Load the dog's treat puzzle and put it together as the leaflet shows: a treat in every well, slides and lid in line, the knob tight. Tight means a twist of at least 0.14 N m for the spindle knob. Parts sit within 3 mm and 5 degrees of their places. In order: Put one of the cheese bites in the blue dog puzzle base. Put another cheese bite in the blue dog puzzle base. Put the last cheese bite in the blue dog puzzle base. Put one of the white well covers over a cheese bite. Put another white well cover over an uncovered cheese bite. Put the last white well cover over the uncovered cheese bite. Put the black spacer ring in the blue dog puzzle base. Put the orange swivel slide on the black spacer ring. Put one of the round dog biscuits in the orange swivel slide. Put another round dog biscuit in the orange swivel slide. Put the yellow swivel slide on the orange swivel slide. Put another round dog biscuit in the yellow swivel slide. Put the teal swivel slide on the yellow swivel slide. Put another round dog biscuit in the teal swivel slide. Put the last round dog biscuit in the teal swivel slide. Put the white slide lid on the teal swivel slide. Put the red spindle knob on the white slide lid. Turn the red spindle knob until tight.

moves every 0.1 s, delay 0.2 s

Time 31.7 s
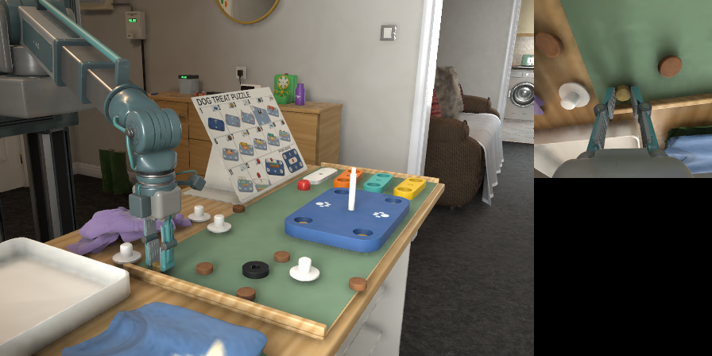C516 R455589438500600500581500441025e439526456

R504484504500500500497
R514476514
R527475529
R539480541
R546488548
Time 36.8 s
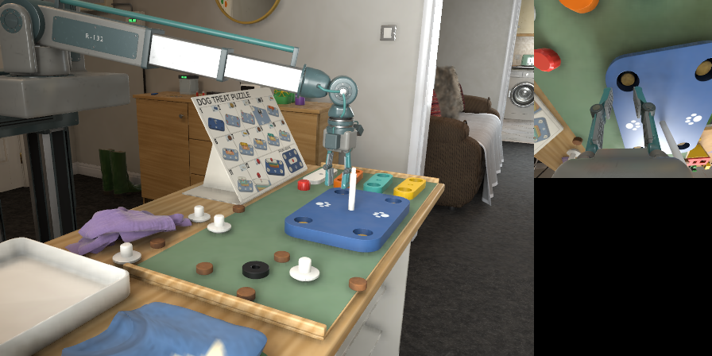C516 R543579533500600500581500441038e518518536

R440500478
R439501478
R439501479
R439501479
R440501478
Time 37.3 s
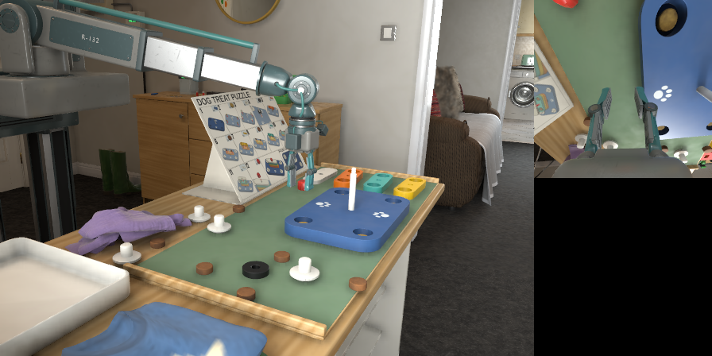C516 R517579523500600500581500441038e493517528

R440501477
R440501477
R439500477
R439501478
R439502478
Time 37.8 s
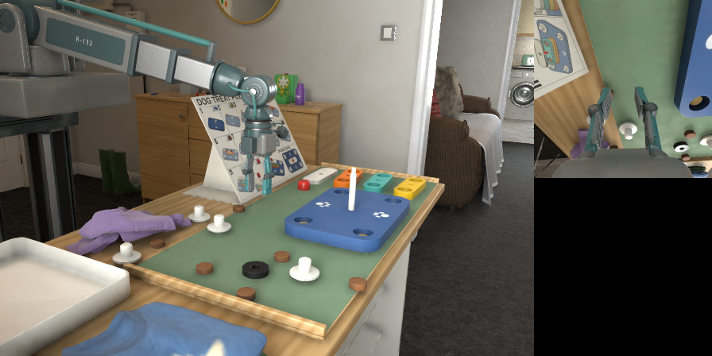C516 R491579514500600500581500441038e468517521

R441503479
R445503481
R456505485
R467507488
R481506493
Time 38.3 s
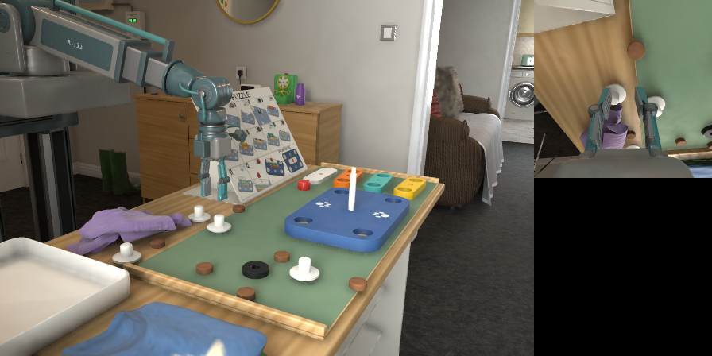C516 R467580506500600500581500441038e445517516

hold
hold
hold
R501507500
R501514499
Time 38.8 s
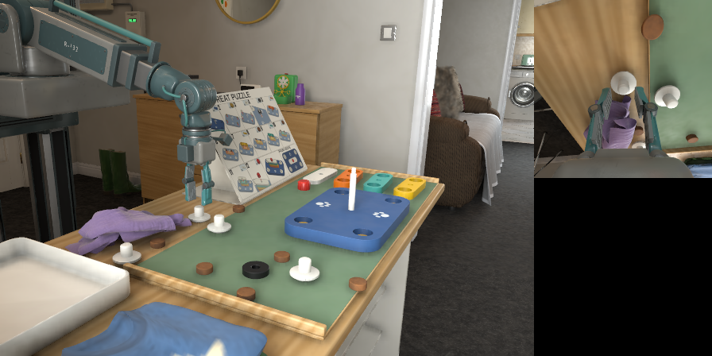C516 R463582504500600500581500441038e441518515

R502518499
R501517499
R501512500
R500508500
hold
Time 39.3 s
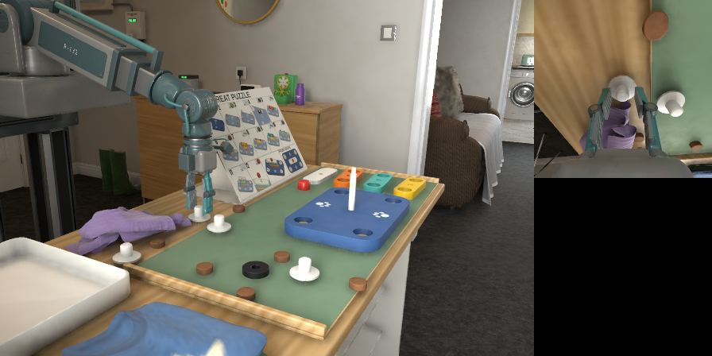C516 R463588504500600500581500441038e442523514

hold
hold
R500500500500500500477
hold
hold
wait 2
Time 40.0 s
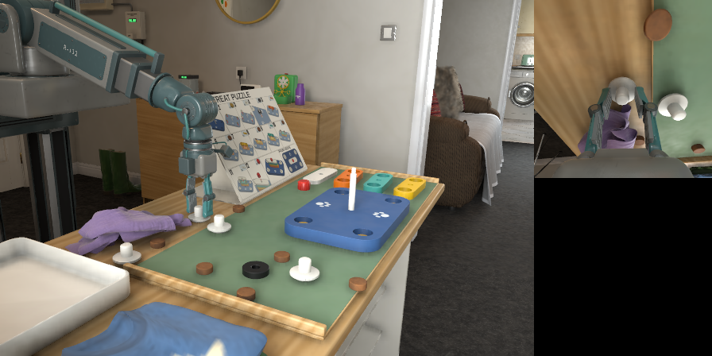C516 R463589504500600500581500441034e442524514

hold
hold
R500500500500500500493
R501498500500500500504
R503489501
R508479503
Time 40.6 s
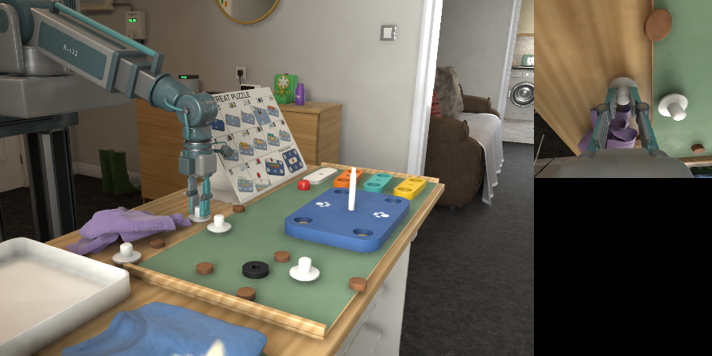C516 R463589504500600500581500441020e442523514

R524473508
R540474514
R554480519
R560487523
R562492524
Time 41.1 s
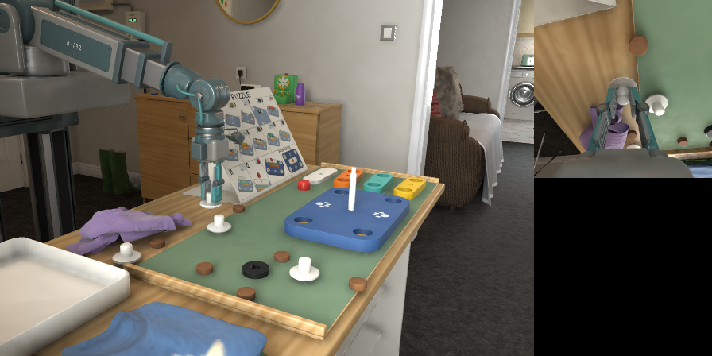C516 R474579508500600499581500441020e452516517

R561493524
R561493523
R560493522
R560494522
R560494523
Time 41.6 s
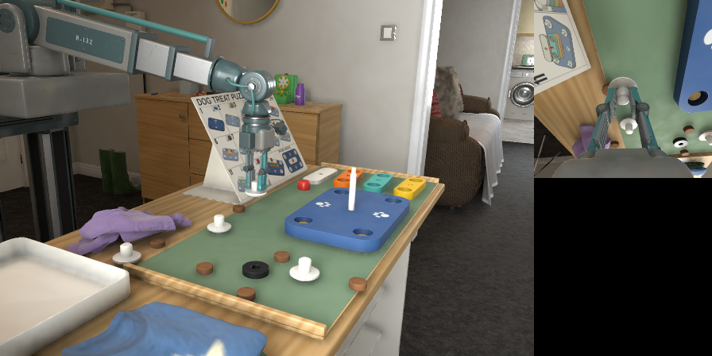C516 R503576518499600500581500441020e477514524

R560494524
R561493524
R562493524
R562492524
R559493523
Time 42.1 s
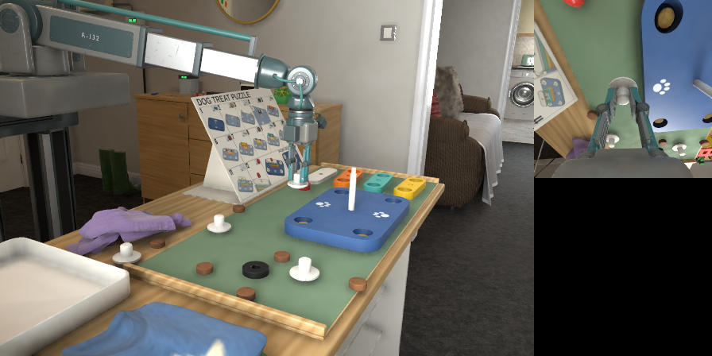C516 R527573527500600500581500441020e503513531

R554496521
R544500516
R534503511
R520503506
hold
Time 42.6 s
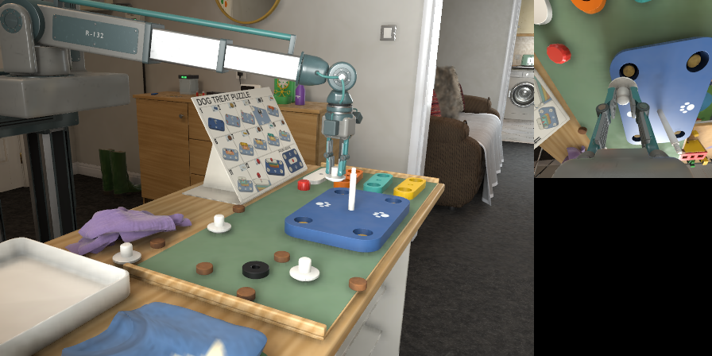C516 R548572534499600500581500441020e524512537

hold
hold
hold
R500509500
R500516500
R500520500
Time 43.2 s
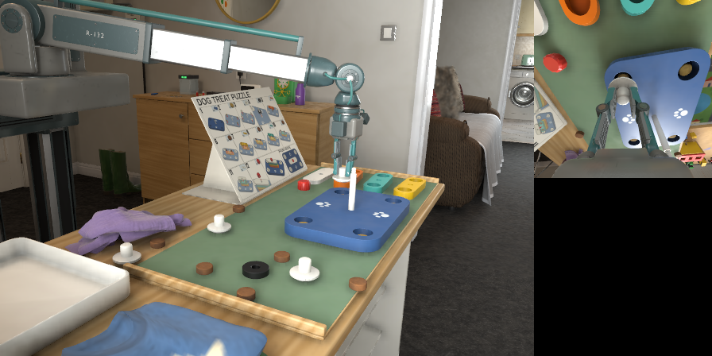C516 R550573535500600500581500441020e526513538

R500519500
R500515500
R500511500
R501508500
R500506500
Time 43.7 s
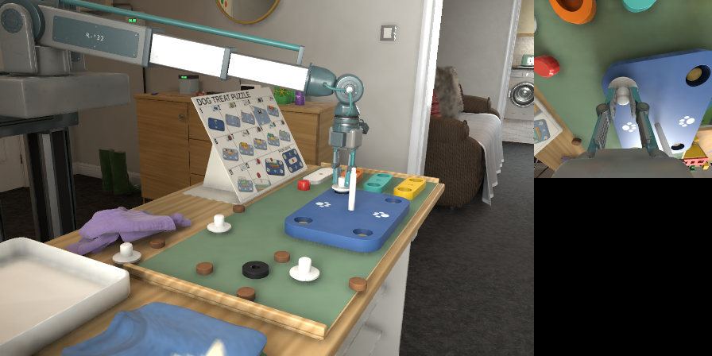C516 R550580535500600500581500441020e526519538

R500504500
hold
hold
R500501500500500500515
R500501500500500500514
hold
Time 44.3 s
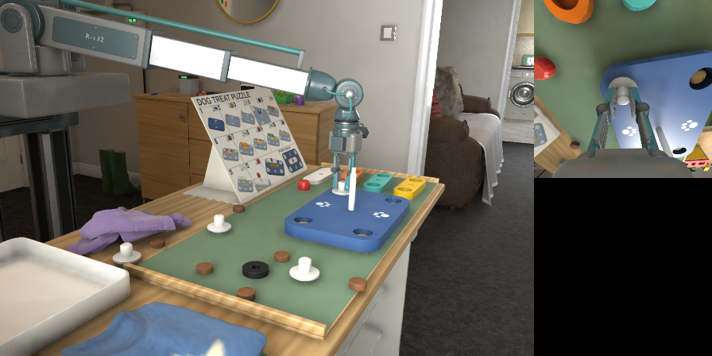C516 R551582535500600500581500441020e526520538

hold
hold
hold
R499494499
R497483498
R489474492
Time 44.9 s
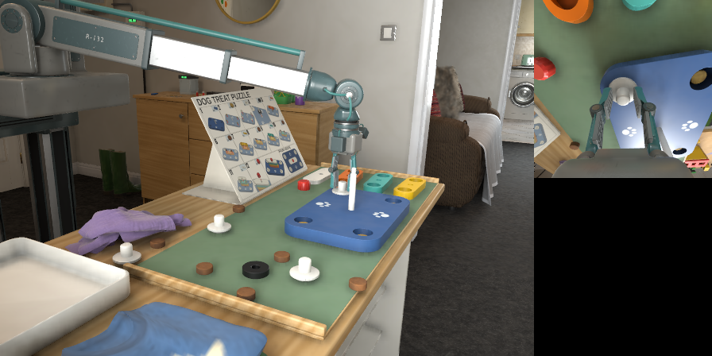C516 R551582535500600500581500441034e526520538

R476470483
R463475473500500500504
R453483467
R449492465
R448498465
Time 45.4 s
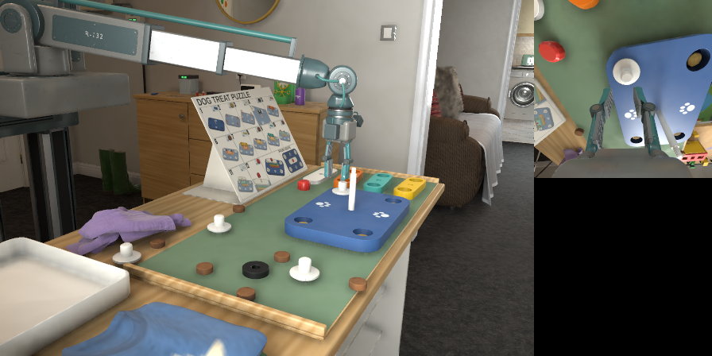C516 R542572529500600500581500441036e515511531

R448502465
R447505463
R447507462
R447508462
R447508462
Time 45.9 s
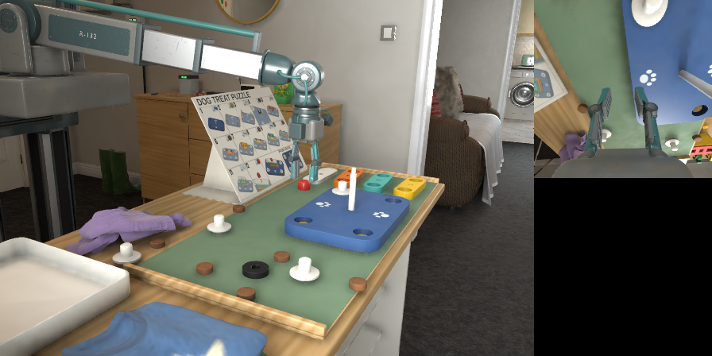C516 R519572514500600500581500441038e493511519

R447507463
R447507464
R447507464
R449507465
R452508466
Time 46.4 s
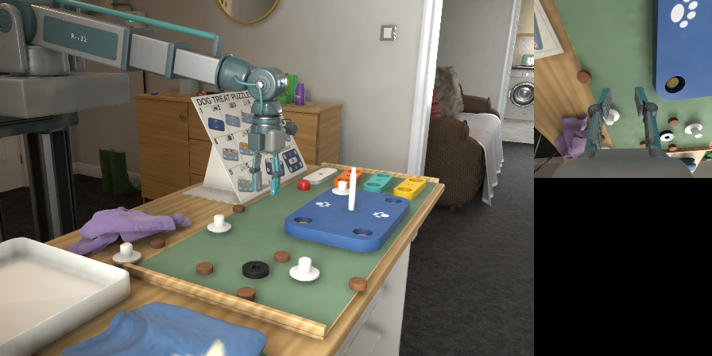C516 R497575499500600500581500441038e472514507

R459510471
R467512477
R478510484
hold
R496503497
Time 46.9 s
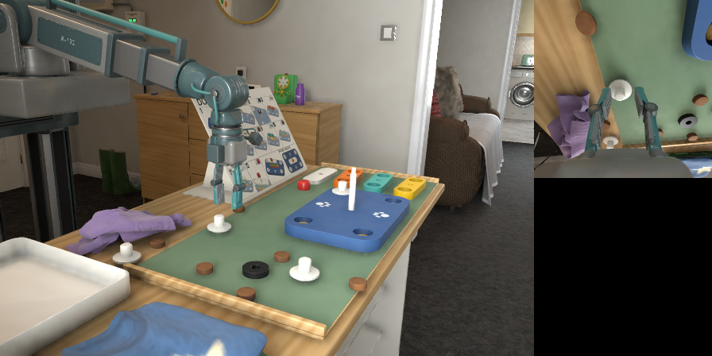C516 R478579486500600500581500441038e457517498

hold
hold
hold
R500507500
R500513500
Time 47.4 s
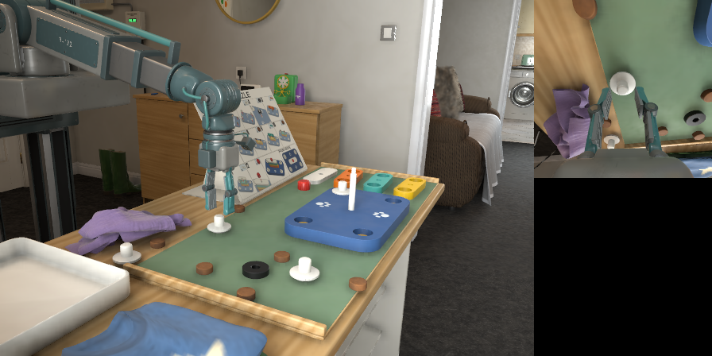C516 R477580485500600500581500441038e456517497

R499517499
R499516499
R499512500
R500508501
R500504501
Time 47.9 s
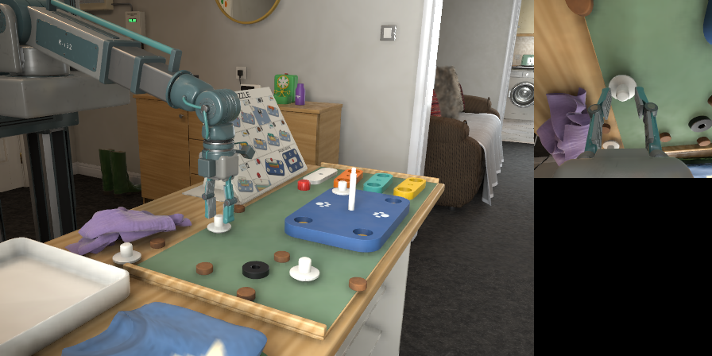C516 R476586485500600500581500441038e456522497

hold
hold
hold
R500500500500500500477
hold
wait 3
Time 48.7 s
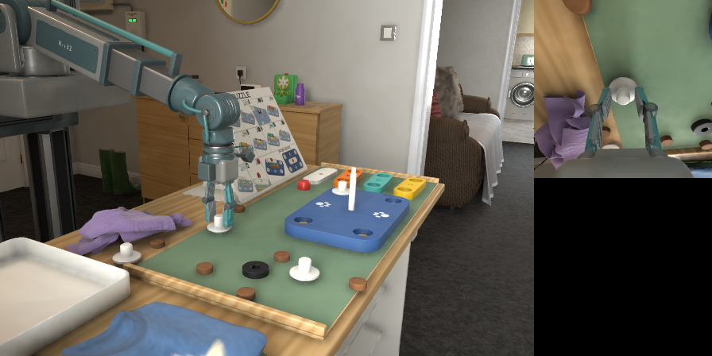C516 R476587485500600500581500441037e456523497

hold
hold
R500500500500500500492
R502495500
R506486500
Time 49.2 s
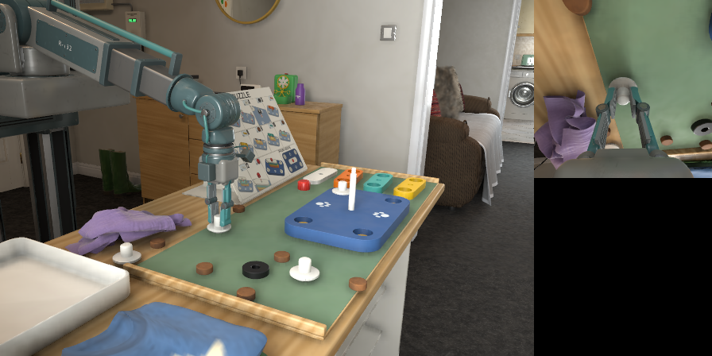C516 R476587485500600500581500441021e456523497

R518480500
R534478500
R548480500
R556482499
R558484499
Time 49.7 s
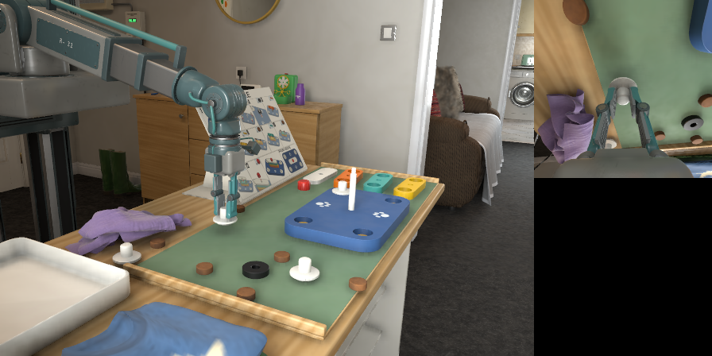C516 R483581485500600500581500441020e465517497

R559485500
R558487500500500499500
R556488500
R549492500
R540497500
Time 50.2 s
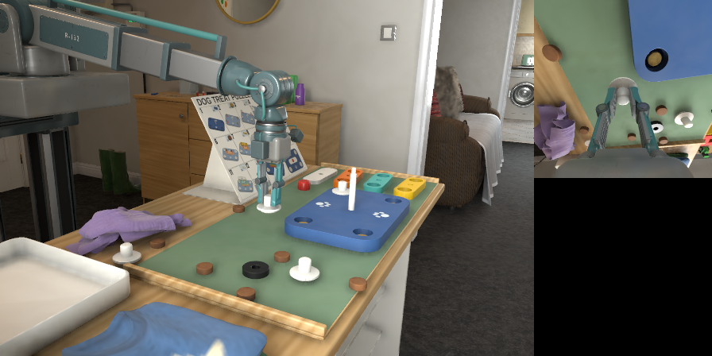C516 R508574484500600500581500441020e488513495

R527501500
R514502500
hold
hold
hold
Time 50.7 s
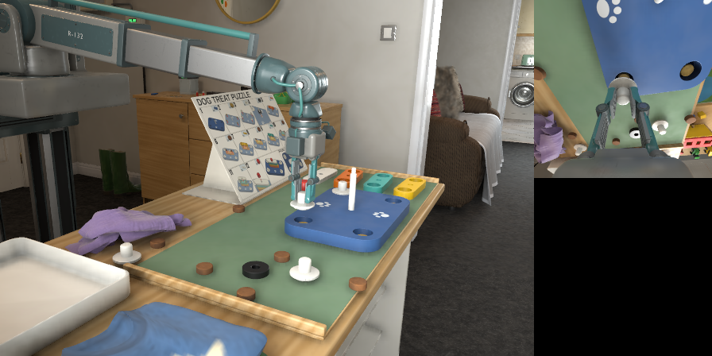C516 R521573484500600500581500441020e499513494

R501507500
R501514499
R501518499
R501517499
R501514500
R500511500
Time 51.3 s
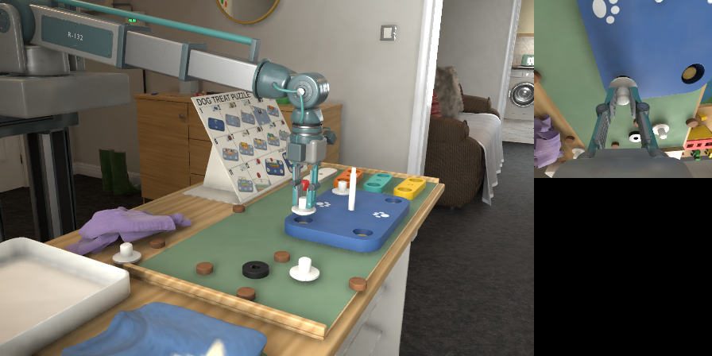C516 R522578484500600500581500441020e499517494

R500508500
R500505500
hold
hold
hold
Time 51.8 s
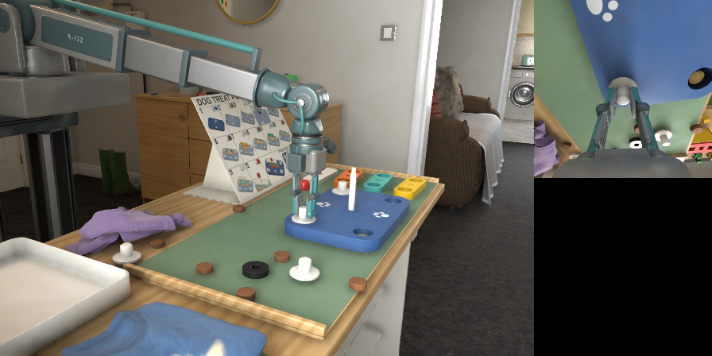C516 R522582484500600500581500441020e499520494

hold
hold
R500501500500500500515
R500501500500500500513
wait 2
R500498500
R498489499
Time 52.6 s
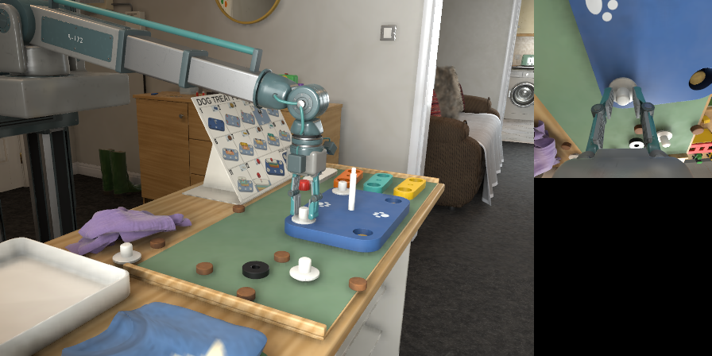C516 R522582484500600500581500441034e499520494

R495478498
R481471491
R465472484500500500504
R451481479
R444490477
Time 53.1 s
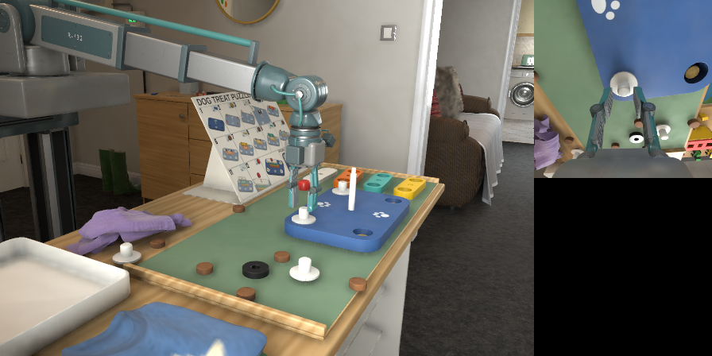C516 R518575482500600500581500441034e494513492

R441499476
R440503474
R440505474
R440506473
R440508474
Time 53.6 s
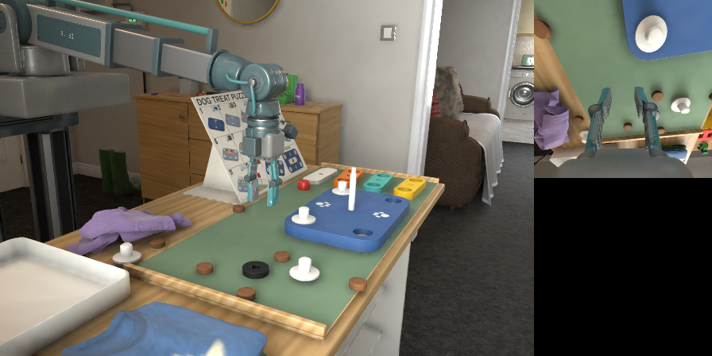C516 R494572472501600500581500441038e471511484

R440510475
R439510476
R438508475
R438507475
R439508475
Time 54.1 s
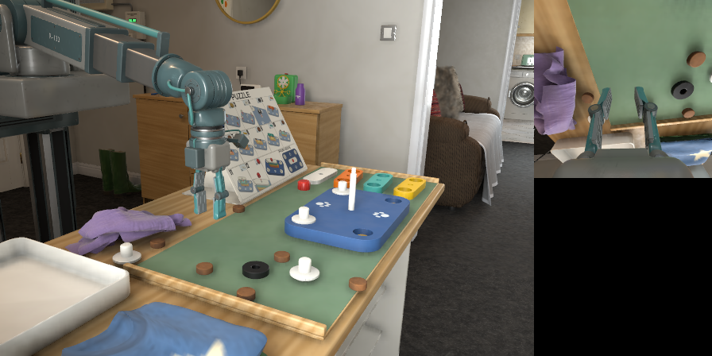C516 R469576462501600500581500441038e447514477

R442509476
R446510478
R455510482
R466511487
R480508492
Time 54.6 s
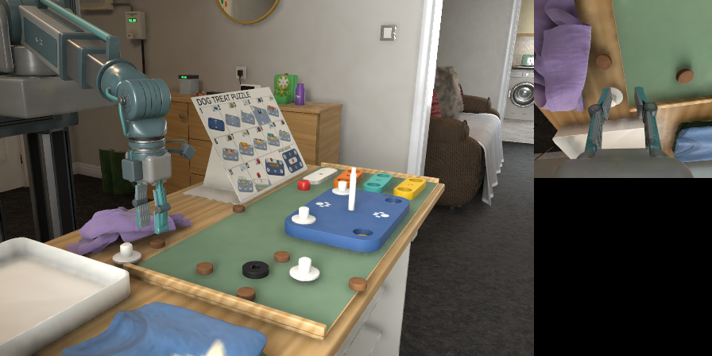C516 R444579452501600500581499441038e426517470

R491504496
hold
R499500500
hold
hold
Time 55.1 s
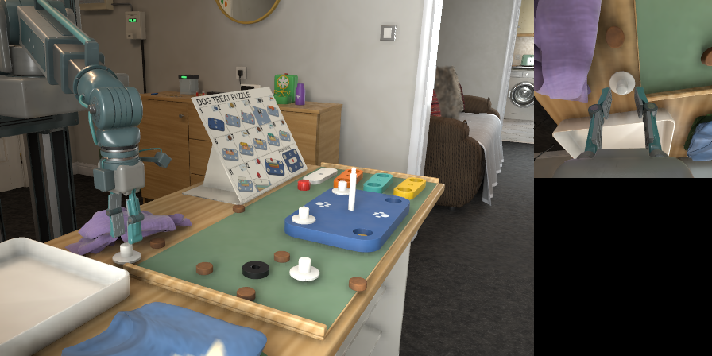C516 R437582449500600500581500441038e422518469

R500507500
R500514500
R500518500
R500517500
R500512500
R500508501
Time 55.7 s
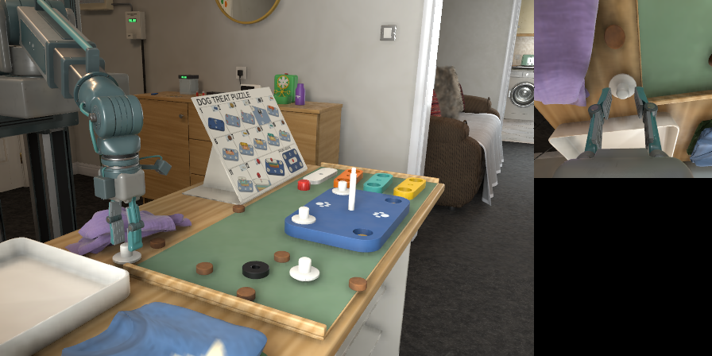C516 R437587450500600500581500441038e422522468

R500505501
hold
hold
hold
R500499500500500500477
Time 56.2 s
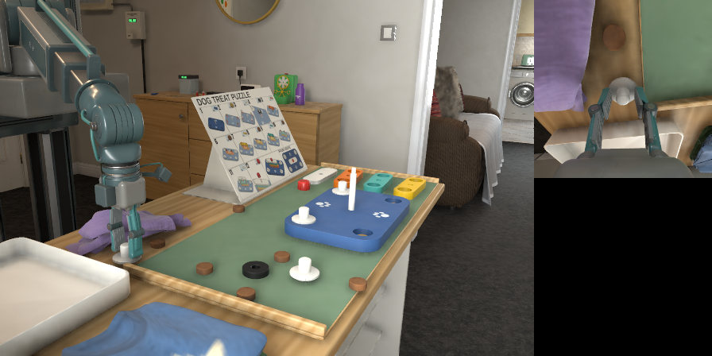C516 R437589450500600500581500441038e422524469

hold
hold
hold
hold
hold
R501499500500500500492
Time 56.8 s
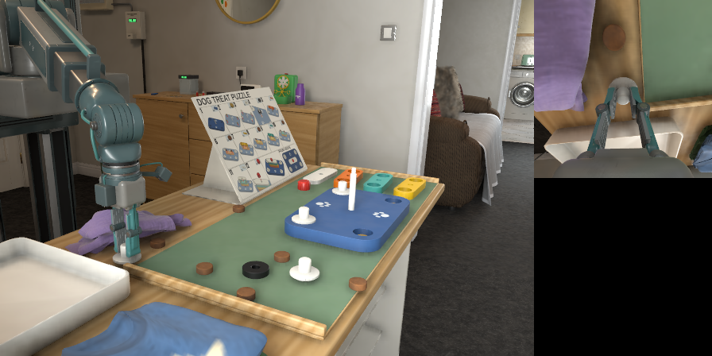C516 R437589450500600500581500441021e422524469

R504492504
R511484509
R524481520
R538484530
R547488538
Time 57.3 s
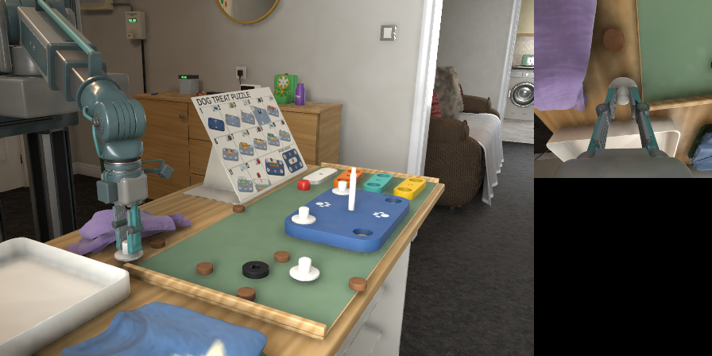C516 R439586451500600500581500441020e425521471

R551492541
R552493542
R553494543
R554496543
R554497542
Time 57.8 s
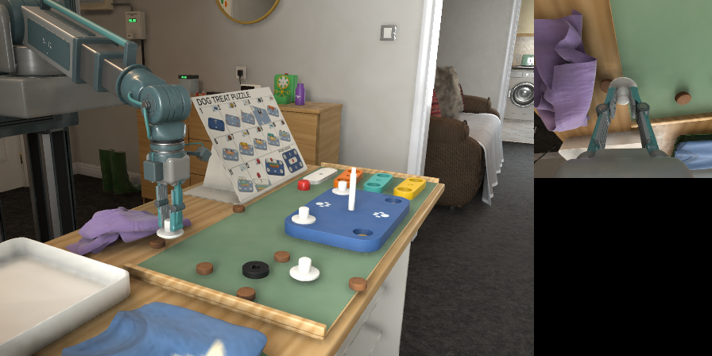C516 R461581469500600499581500441020e443518484

R554497541
R553496541
R553496541
R553496540
R553496540
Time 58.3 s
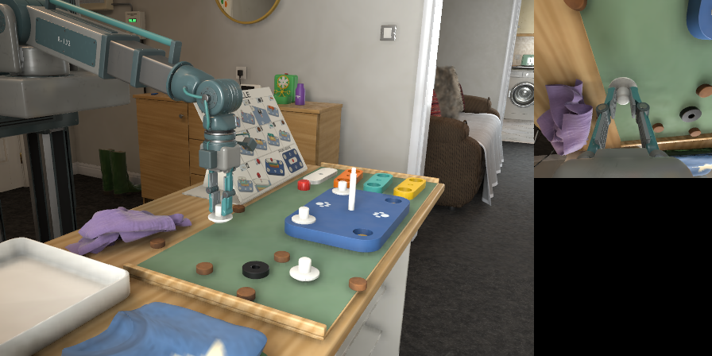C516 R482579484500600499581500441020e463517498

R552497539
R553496538
R554495536
R556494534
R558493533
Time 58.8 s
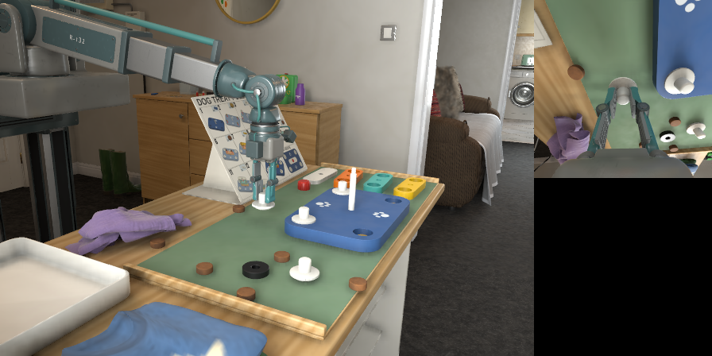C516 R505578501500600499581500441020e484516511

R560493531
R562493529
R563493525
R565493522
R565492517
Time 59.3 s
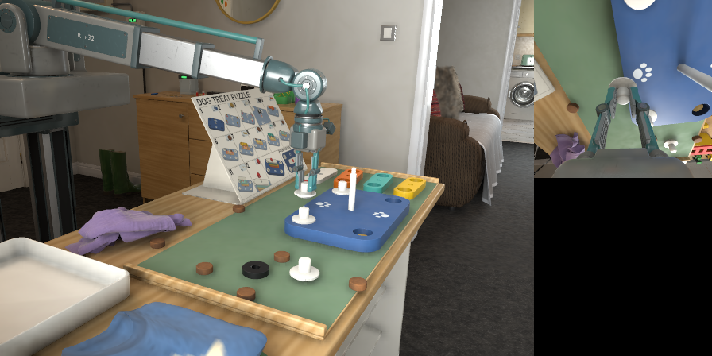C516 R530575514500600499581500441020e509514520

R564492512
R565492507
R565492503
R563494501
R558498501
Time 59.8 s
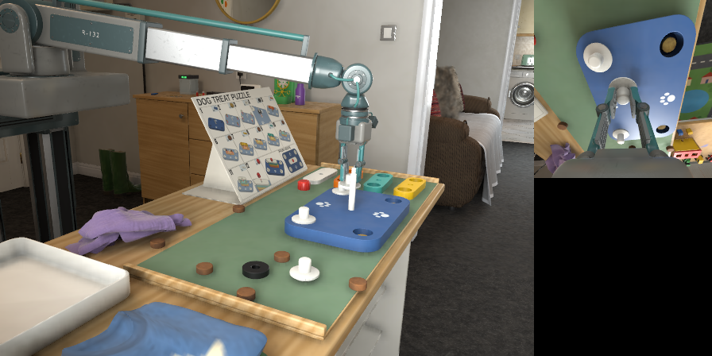C516 R558572519500600500581500441020e536511524

R546506501
R533511501
R518510500
hold
hold
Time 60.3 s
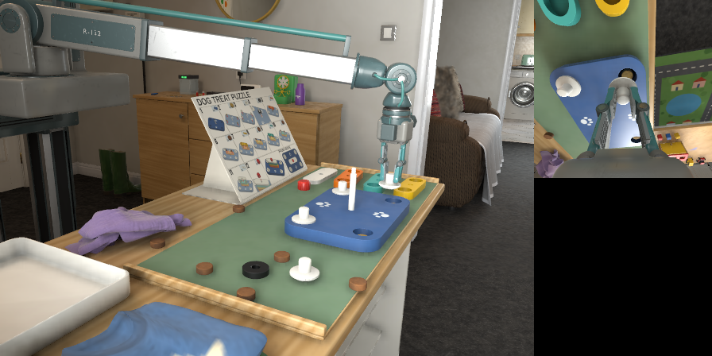C516 R578573519500600500581500441020e554513523

hold
R500507500
R501514500
R501518500
R501516500
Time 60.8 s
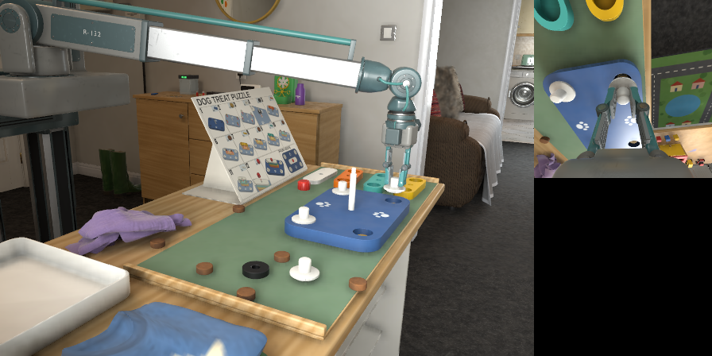C516 R579575519500600500581500441020e555515523

R500513500
R500510500
R500507500
R501505500
hold
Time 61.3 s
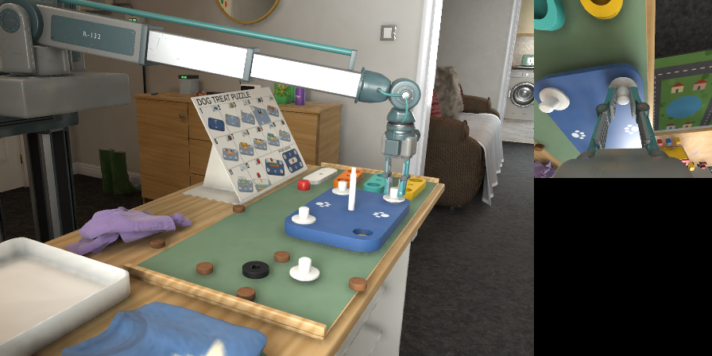C516 R580581519500600500581500441020e555520523

hold
hold
R501501500500500500514
hold
hold
hold
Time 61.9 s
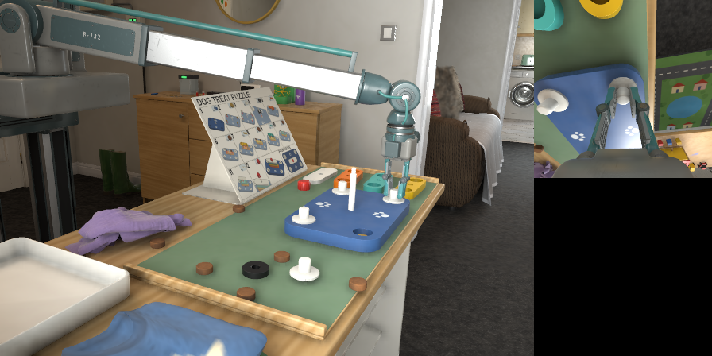C516 R580582519500600500581500441024e556521523

hold
hold
R499494498
R497483496
R492476485
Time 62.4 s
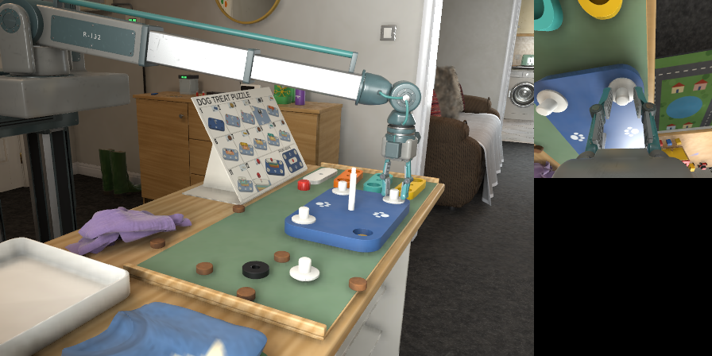C516 R580581519500600500581500441034e555521523

R484477467
R477486451
R472495443
R469501441500500500504
R467503442
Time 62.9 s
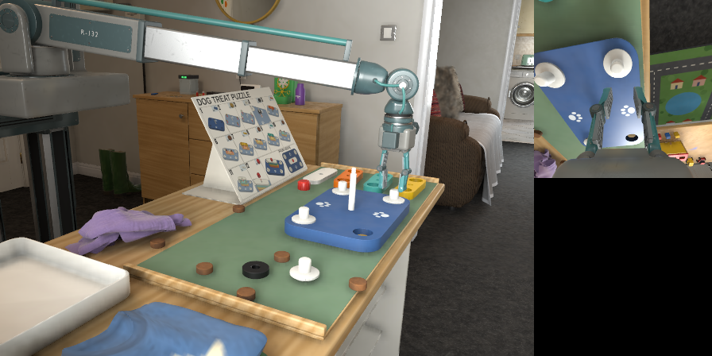C516 R571574503500600500581500441034e549514511

R465503443
R463503445
R462503446
R460504447
R460504447
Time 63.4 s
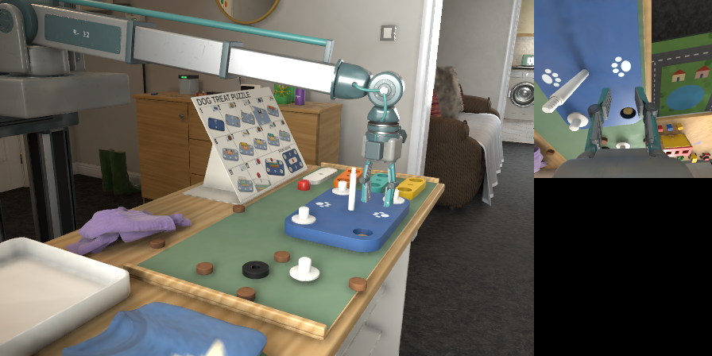C516 R558575481500600500581500441038e534515490

R459504446
R459503446
R459503447
R459503448
R460502448
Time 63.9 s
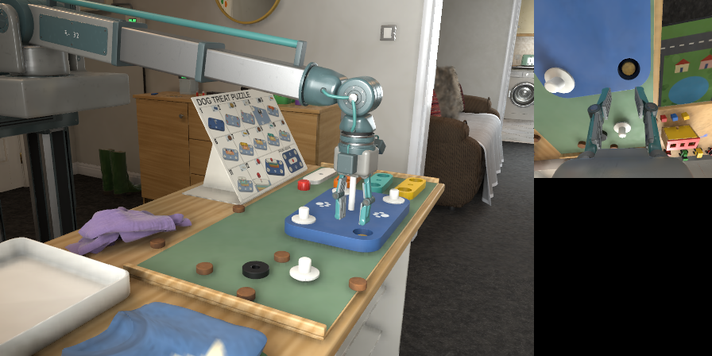C516 R540577459500600500581500441038e518516470

R461502449
R462502451
R466505457
R473507466
R482508477
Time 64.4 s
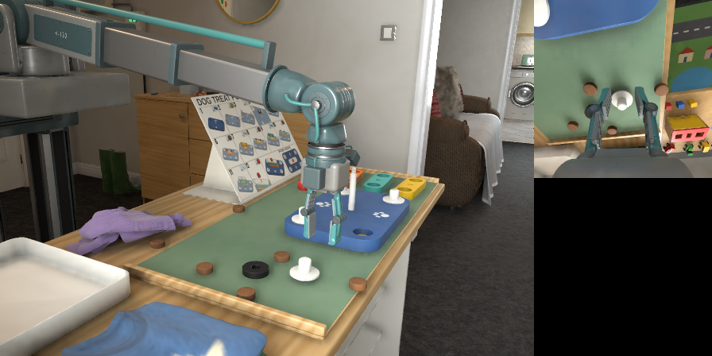C516 R523578438500600500581500441038e503517452

R491505488
hold
hold
hold
R500507500
